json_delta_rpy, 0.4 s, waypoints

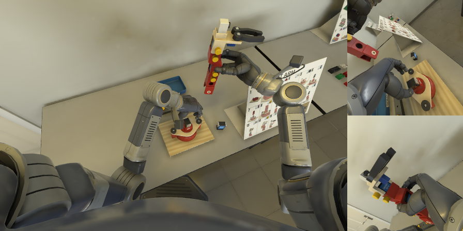R 498 -132 1095, 2 100 1, 100 -2 -1, 42, tips 15 15 124, 24 72 125, 6 72 126, -10 43 56, -22 42 51. L 395 -54 885, 0 -1 -100, -40 92 -1, 52, tips 15 -13 125, 24 -80 125, 6 -80 125, -10 -40 66, -22 -39 60. Base. Head 2 61. Camera 99 1 1440, 48 2 -88, 3 -100 0

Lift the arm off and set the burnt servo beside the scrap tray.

{"right": {"position": {"x": 0.1, "y": -0.1, "z": 0.4}, "rotation": {"roll": 0.1, "pitch": 0.0, "yaw": 0.0}, "grip": 0.29, "thumb": {"thumb_x": 5.1, "thumb_y": 39.2, "thumb_z": -11.2}, "index": {"index_x": -2.1, "index_y": -19.8, "index_z": -5.9}, "middle": {"middle_x": -0.7, "middle_y": -17.7, "middle_z": -6.3}, "ring": {"ring_x": -0.1, "ring_y": 0.2, "ring_z": -0.3}, "little": {"little_x": 0.3, "little_y": 0.0, "little_z": 0.0}}, "left": {"position": {"x": -0.1, "y": 0.6, "z": -1.8}, "rotation": {"roll": 0.0, "pitch": 0.0, "yaw": -0.1}, "grip": 0.51, "thumb": {"thumb_x": 0.0, "thumb_y": -2.5, "thumb_z": 0.0}, "index": {"index_x": 0.0, "index_y": 2.5, "index_z": 0.0}, "middle": {"middle_x": 0.0, "middle_y": 2.5, "middle_z": 0.0}, "ring": {"ring_x": -0.1, "ring_y": -0.4, "ring_z": -0.5}, "little": {"little_x": 0.0, "little_y": -0.8, "little_z": -0.5}}, "base": {"forward": -0.1, "left": -0.1, "turn_left": 0.0}}
